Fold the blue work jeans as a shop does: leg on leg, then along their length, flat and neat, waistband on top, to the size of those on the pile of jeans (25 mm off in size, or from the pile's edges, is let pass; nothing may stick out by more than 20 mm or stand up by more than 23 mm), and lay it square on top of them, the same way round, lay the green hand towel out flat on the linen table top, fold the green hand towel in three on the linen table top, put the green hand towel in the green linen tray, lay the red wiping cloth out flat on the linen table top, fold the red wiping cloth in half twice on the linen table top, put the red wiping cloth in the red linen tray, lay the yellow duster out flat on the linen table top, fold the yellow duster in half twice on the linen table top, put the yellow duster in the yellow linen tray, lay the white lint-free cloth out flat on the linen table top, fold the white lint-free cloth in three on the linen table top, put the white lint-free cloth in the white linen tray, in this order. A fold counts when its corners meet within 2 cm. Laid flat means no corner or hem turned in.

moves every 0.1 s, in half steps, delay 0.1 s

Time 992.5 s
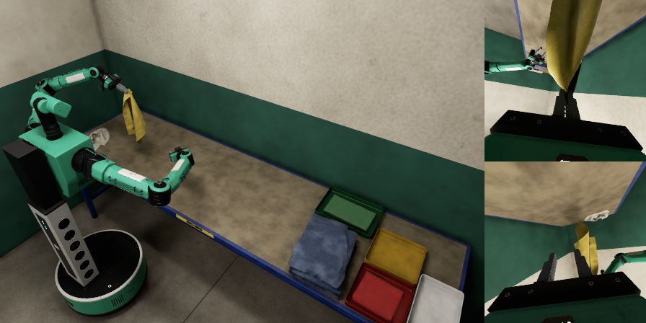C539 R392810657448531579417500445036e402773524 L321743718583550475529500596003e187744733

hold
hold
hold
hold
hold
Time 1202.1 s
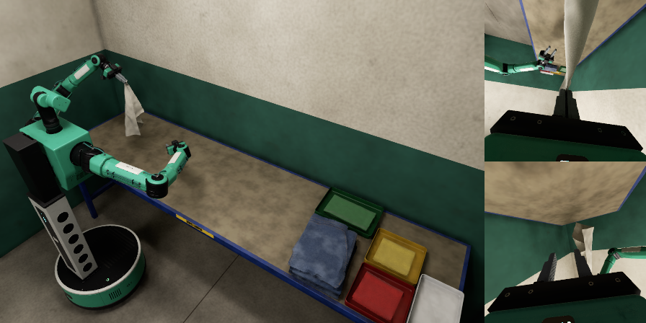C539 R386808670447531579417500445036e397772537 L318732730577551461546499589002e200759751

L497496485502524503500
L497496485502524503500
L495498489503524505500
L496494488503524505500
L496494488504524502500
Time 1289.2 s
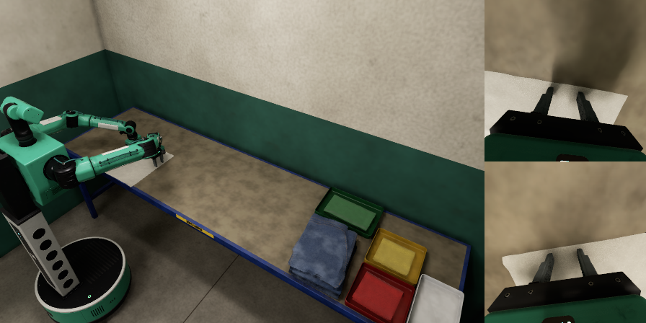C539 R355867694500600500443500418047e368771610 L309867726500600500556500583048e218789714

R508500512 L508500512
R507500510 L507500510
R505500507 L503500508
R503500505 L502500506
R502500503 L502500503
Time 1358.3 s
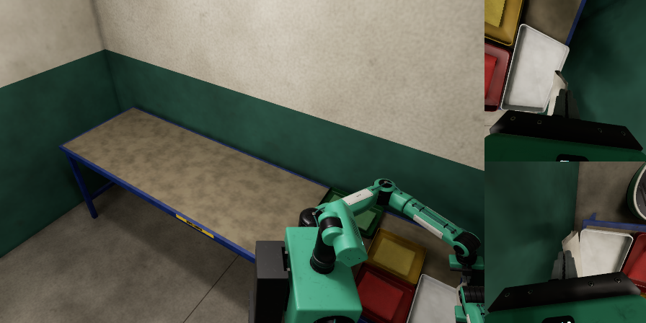C539 R706810382533594487413535535002e656757301 L727810435533593487587465465002e657765520

R522516512500512496500 L542516502500512496500
R520520512500512498500 L540518502500512496500
R520520512500512498500 L538520502498510498500
R520520514498510498500 L538520502498510498500
R520520512498510498500 L540520504500512496500e510510476
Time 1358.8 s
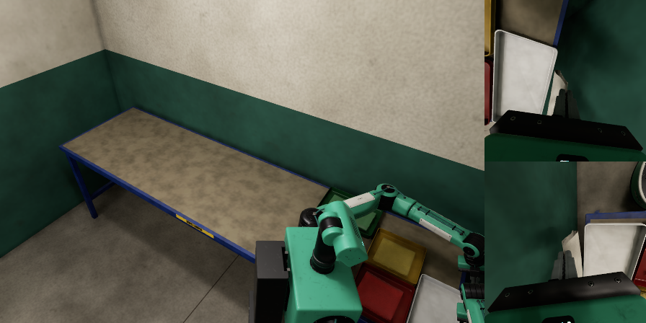C539 R712815386533593483418537543002e660759308 L738815436533593483583463457002e659769516

R518520512500510498500 L540520504500512496500e510510474
R518518512500512496500 L536520502500510498500e512514472
R514518510500510498500 L530520500500508498500e510516476
R512510506500506498500e506508518 L522510500498506498500
L510500500
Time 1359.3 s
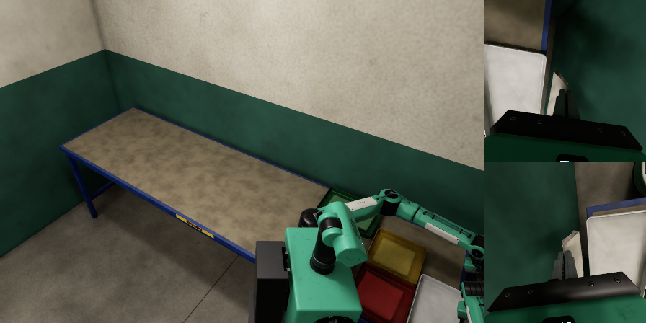C539 R717821389532592478423539551002e662763315 L748821437532592479577462450002e661772510

hold
hold
hold
hold
hold
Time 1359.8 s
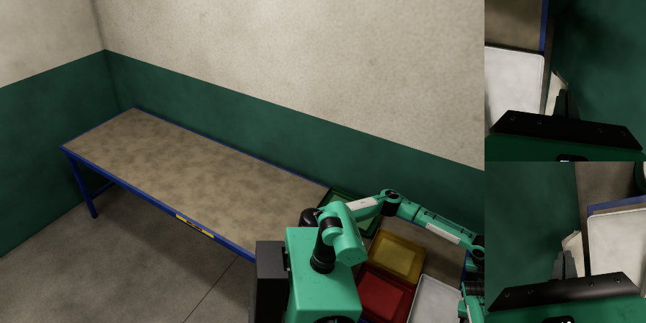C539 R718821389533592478424539551002e663762316 L750822437532592478577461449002e661772510

L498496498
hold
R498498498 L498496498
hold
hold
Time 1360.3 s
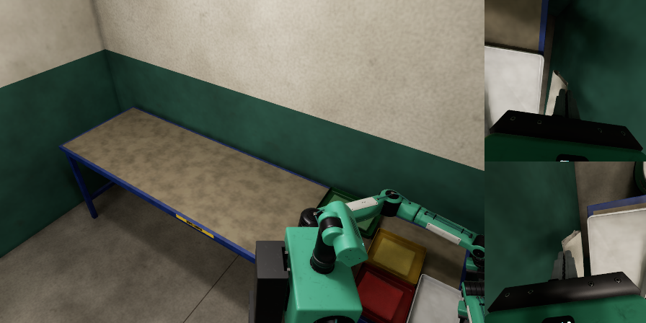C539 R718821389533592478424539551002e663762316 L750821436532592478577461449002e661772509

hold
hold
hold
hold
hold
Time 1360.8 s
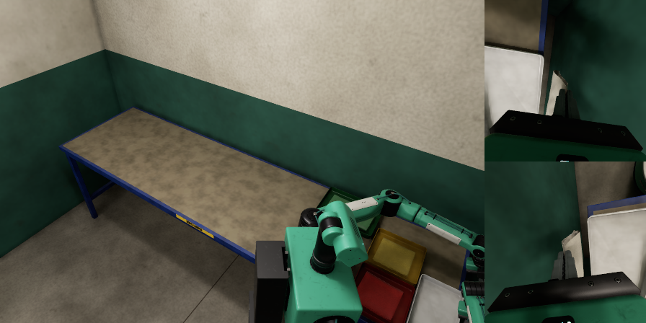C539 R718821389533592478424539551002e663762316 L750821436532592478577461449002e661772509

hold
hold
hold
hold
hold
R498504500 L498504500
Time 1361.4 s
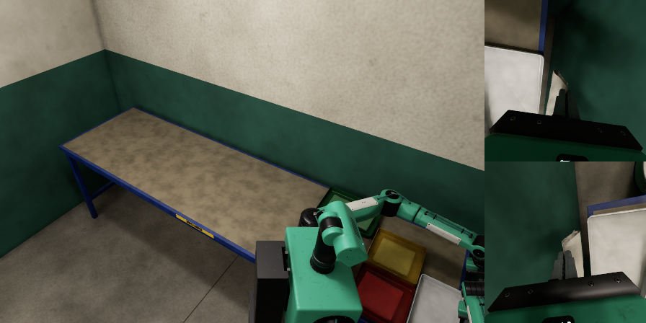C539 R718821389533592478424539551002e663762316 L750821436532592478577461449002e661772509

R498510500 L496510500
R496518500 L496516500500502498500
R496522500 L496520502
R496522500498502498500 L496522502
R496522500 L496520502
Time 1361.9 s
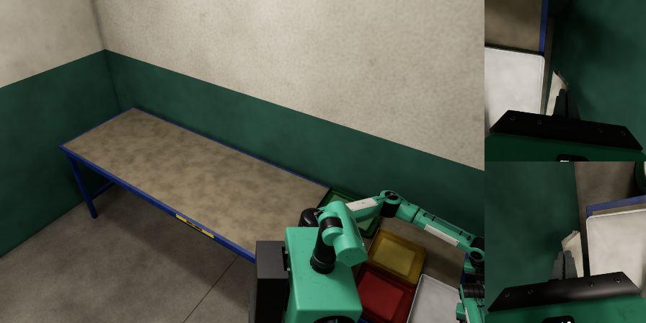C539 R718826389533592478424539551002e663764316 L750826437533592478576460448002e661774510

R496522500 L496520502500500498500
R498522500 L496522502
R496520502 L492520504500500498500
R492520504500500498500 L490520506
R486516508 L486516508
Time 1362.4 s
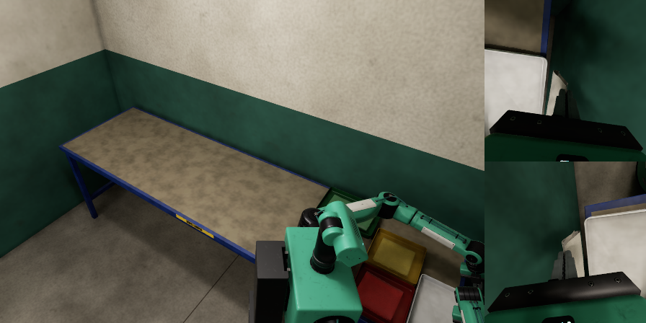C539 R718832390533592477424540552002e663768317 L749832438534591478576459449002e660777511

R482512510 L482512510500500498500
R480510510498500498500 L480508512
R478508512 L480508514
R478508512e504500512 L480506514
R478508512 L480508512498500498500
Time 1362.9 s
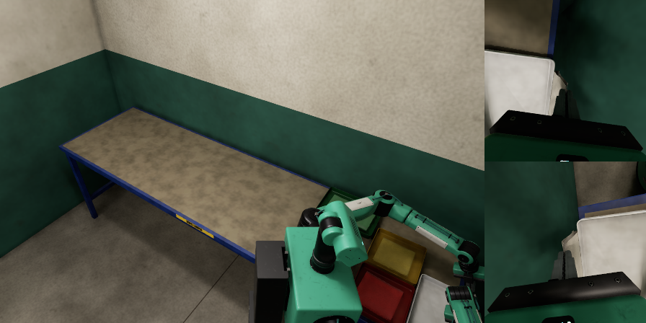C539 R714835392535591476425542551002e663770319 L745835440535591477575459449002e658779516

R480508510 L480508512e490504518
R480506510 L480506514
R480508510498500498500 L480506512
R480510510 L480510512
R480510512 L480508512500500498500
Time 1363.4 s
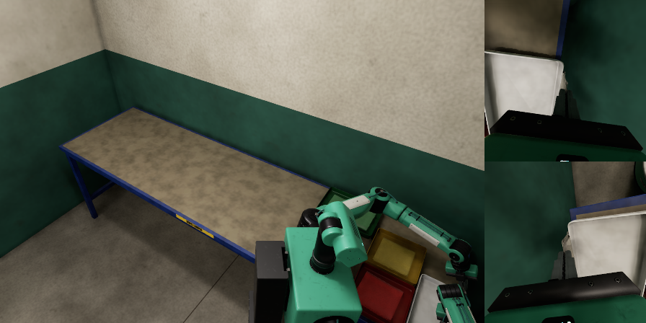C539 R708838396535590476425543551002e664770321 L740838444535591477575457449002e654781522

R478508512 L480508512
R478508512 L480508512
R480510510500500498500 L480508510
R480510510 L482508510
R480510510 L482510510498502498500
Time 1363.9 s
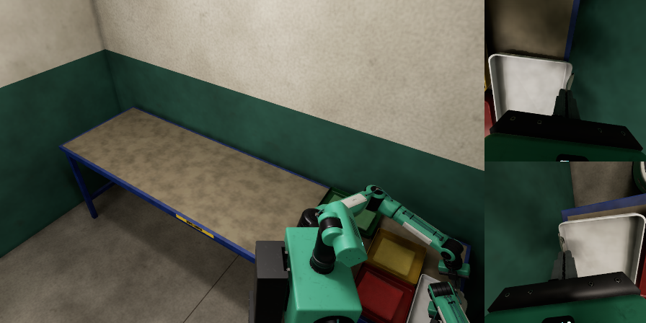C539 R703841400536590476425544550002e665772323 L735841447536590476575457449002e651782527

R482512508 L482512510
R482514508 L482514512500500500500
R484514510 L484514510
R484516508 L484516508
R484516506 L482516510
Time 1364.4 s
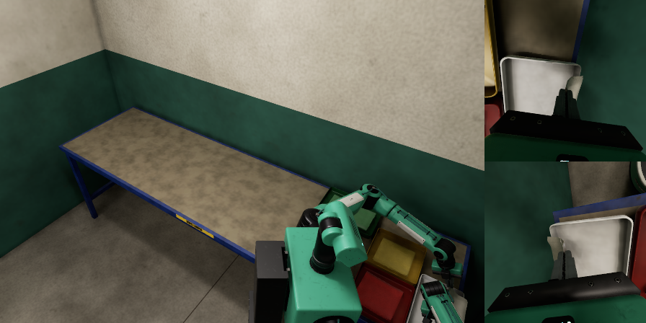C539 R699845403536590476425544550002e665775326 L731845450536590476574456449002e648784531

R482514508 L482514510
R482514508 L484514510
R482514508 L484514510
R482514508 L484514510
R482514508 L482512510502500500500
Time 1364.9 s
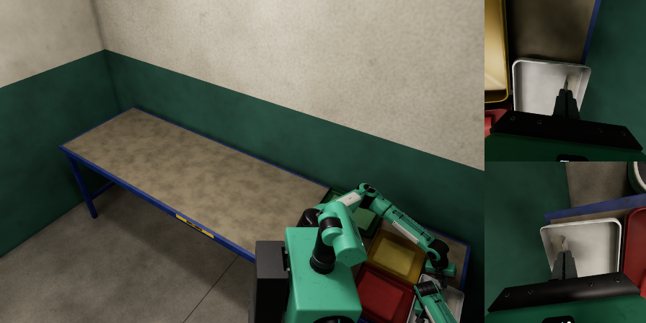C539 R695850405536590476425544551002e665778328 L727850453536590476574456449002e645786535

R482514508500500502500 L482514510
R482514506 L484512510502500502500
R482514508 L484512510
R480514508 L482512510
R480514510502500502500 L482514512
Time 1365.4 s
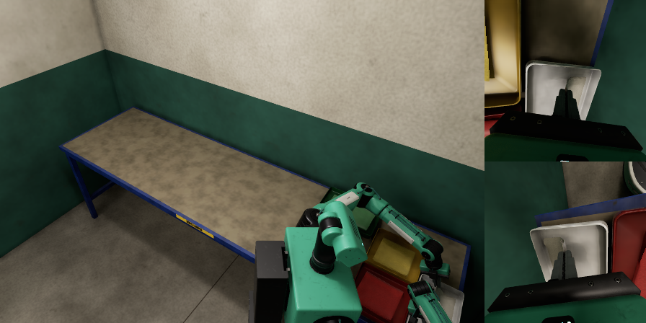C539 R691854408535590476425543551002e665781331 L722854456535591476575458449002e642787537

R480512510 L482512512502500502500
R480512508 L482512512
R482512508500500502500 L482510510e494498508
R484510506e502504510 L484508508
R488506504 L490504506502500500500
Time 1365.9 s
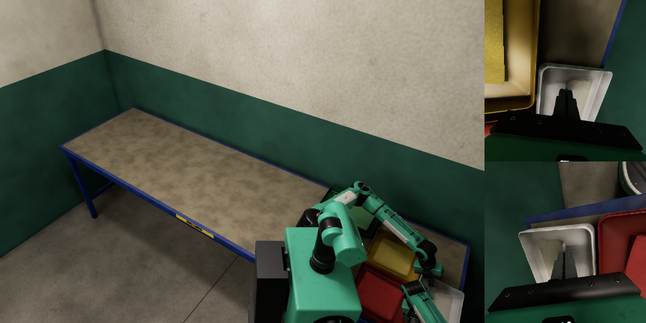C539 R686858411534591477424541551002e665784333 L718858459534591477575459448002e639788540

R492500502 L494502504
hold
hold
hold
R496502498 L498500500
R496504498 L496504500
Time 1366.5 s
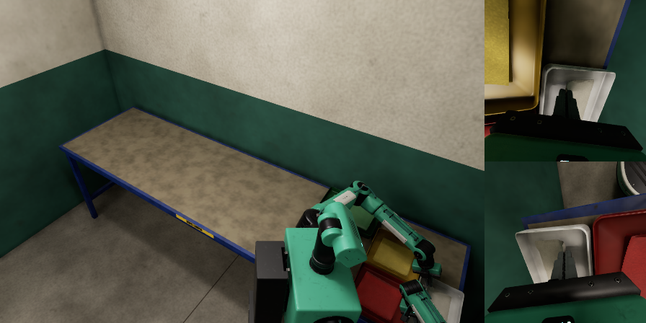C539 R685858412534591477424541551002e666784335 L717858460534591477575459448002e638788541

R494508500 L496508498
R494510500500502498500 L496510498498498498500
R494510500 L496512498
R496508500 L494512498
R496510500 L494512498
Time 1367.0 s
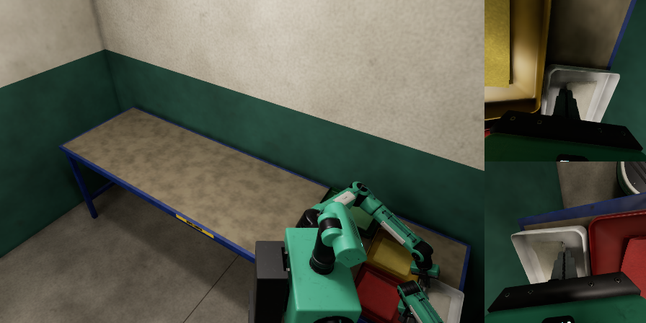C539 R684861412535591477425542551002e665786335 L716862460535591477575458449002e638790541

R496512500500500502500 L496510498502500502500
R496508500 L496508498
R498506500 L496506498
R498502500502500500500
hold
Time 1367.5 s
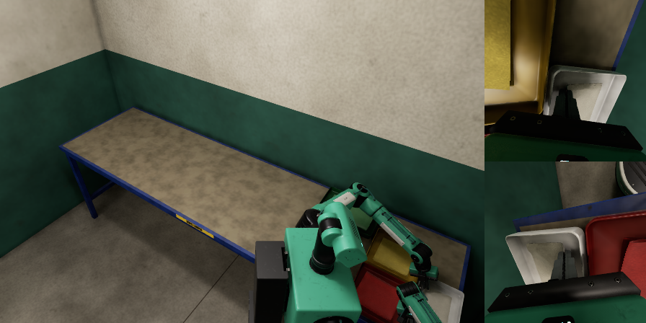C539 R684864413534591476425541551002e665788336 L715864460534591477576459449002e638791541

hold
hold
R498500500502500502515 L498498500502500502514
R498500500502500504507 L498496500502500504507
R498498500502500504500 L498496498502500504500
R498498500504500504496 L498496498504500504504
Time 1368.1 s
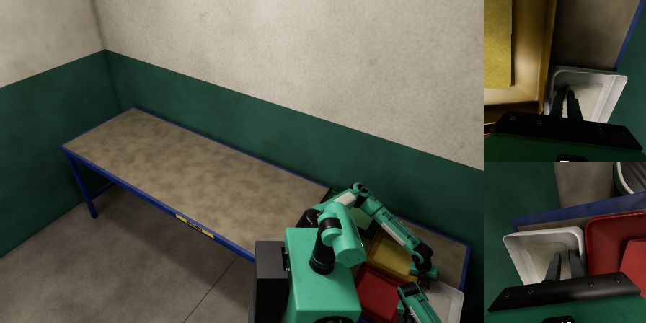C539 R684864413532592478424539552009e665788336 L715864460532592478577461449009e638791541

R496500502
R496500500502500504500 L496498498502500504500
R496498500504500506500 L496498500504500508500
R496498500508500508500 L496496500508500510500
R494498502508500510500 L496496500508500510500
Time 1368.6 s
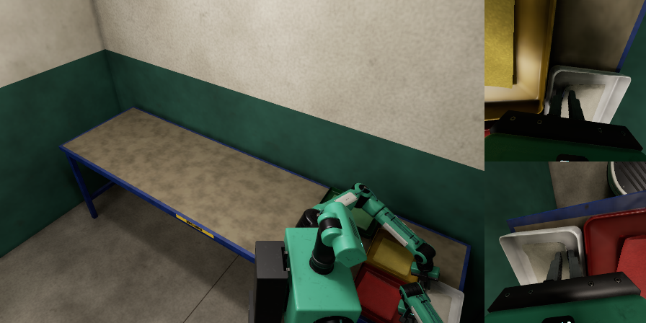C539 R683864414528594481422533553013e665789334 L715864460527594481578467448013e640790539

R494496502508500510500 L494496500508500510500
R494498502508500510500 L494498502506500510500
R496498500508500510500 L494498502506500510500
R496498500506500512500 L494496500508500510500
R496496500506500510500 L496494498508500510500
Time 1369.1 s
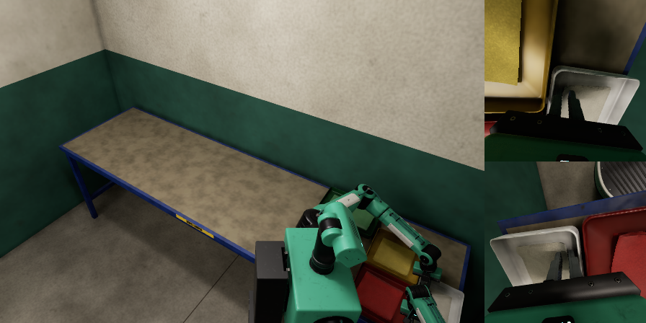C539 R682864414518598488419522555013e664790331 L714864461518598488581478446013e643789536

R496490500506500506500 L498488498506500508500
R496482498 L498482500e508486492
R498478498502500502500 L496478500
R498478498 L496478500502500502500
R498480498500500502500 L498480498
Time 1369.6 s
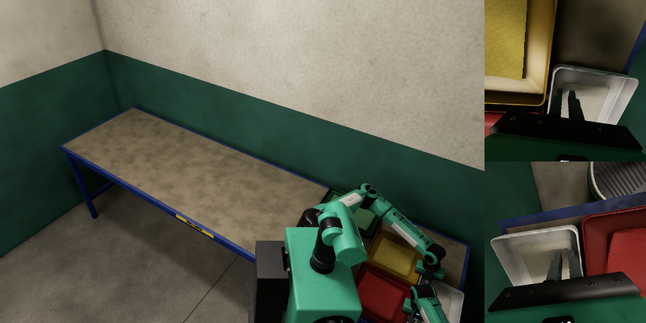C539 R682861415514599491418516556013e663789329 L714861461514599491582484445013e645786534

R498480498502500502500 L500478498
R498480500502500502500 L498478498502500502500
R498476498502500502506 L498476498502500502503
R498468496 L502468498502500502500
R500460492502500502500e502476492 L506460500
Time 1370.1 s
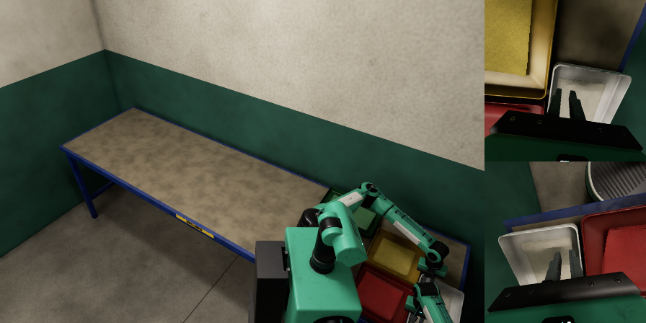C539 R682855414511599493418514556019e664787327 L714855461512599493582486445016e646783533

R500456490502500504500 L508456500502500502500
R500456490 L506458500502500504504
R500456490502500502500 L506456500
R500460490502500502500 L506458500502500502500
R498476494 L502474500
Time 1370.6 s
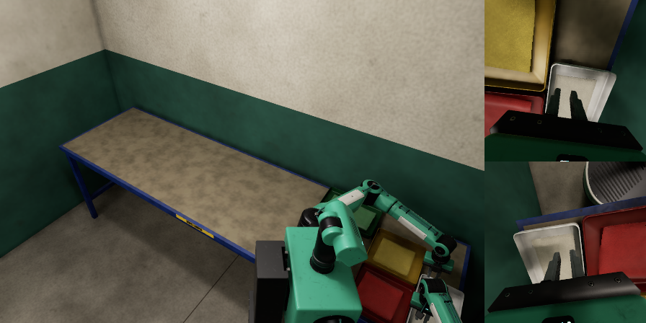C539 R682844412509599494418511556019e664781324 L716844462509599494583489445020e648779533

R498490498
hold
hold
R494486488500496500507 L490486500500498500507
R490472476500494500518 L480472502500496500518
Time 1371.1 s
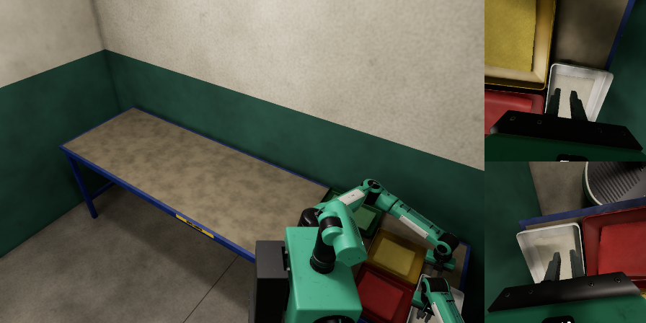C539 R682842412509599494418510556019e664780323 L716842462509599495583490445020e648777532

R486460466500490500500 L470458504500494498500
R482456460500488500511 L464454506500492498529
R480452458500488498500 L464452506500490500500e486476520
R482450460498488498511 L464452506500490500537
R482452458498488500500 L464452506500490500500
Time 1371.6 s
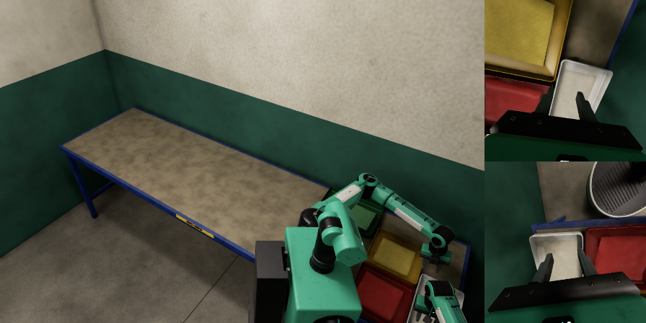C539 R678830402510599495413511547058e662775314 L708831463510599495586489451056e644773538

R482452458500488500511 L464450506498492500511
R482452456500488500500e482466458 L464450506498492500500
R482452458498488498512 L464452506500490500511
R482450458498488498500 L462454506500490500500
R482450458500488500511 L462452506500492498511
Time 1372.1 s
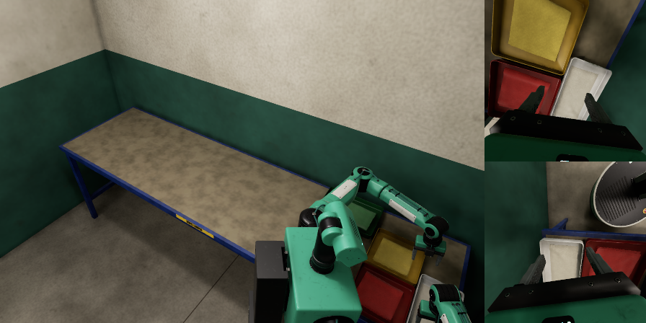C539 R675819392512599496408512538082e657766303 L700819465511599495590488458082e639767543

R482450460500488500500 L464452508500492498500
R480452460498488500511 L464452508500490500511
R482452460498488500500 L464450508500490500500e486474510
R482454460500488500505 L464452506500492500506
R484460466500490500500 L470460506500492500500
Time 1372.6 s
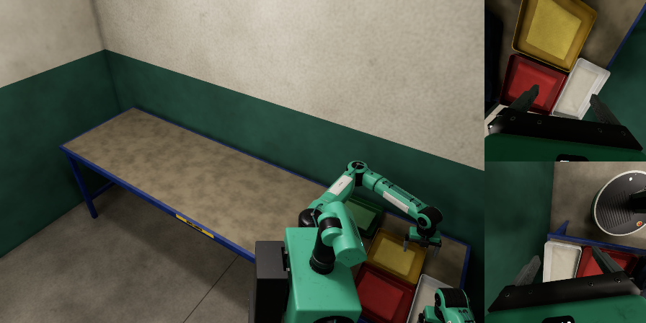C539 R670805381513599497404513526110e651760292 L690805468513599496593486467110e634762548

R488470476 L480470504
R494484488498498500500 L490484502500498500500
L496494500
hold
hold
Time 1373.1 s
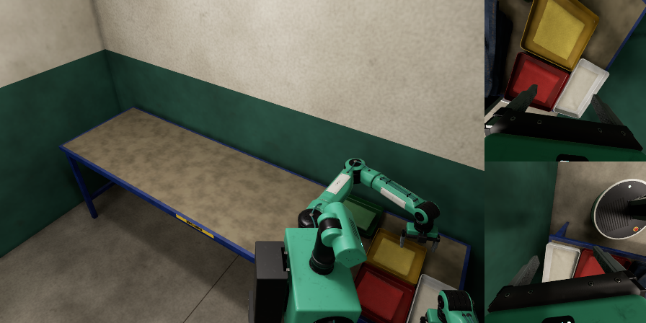C539 R668800376513599497403513522109e647758287 L686800468513599496594486470110e632759550

hold
hold
hold
hold
hold
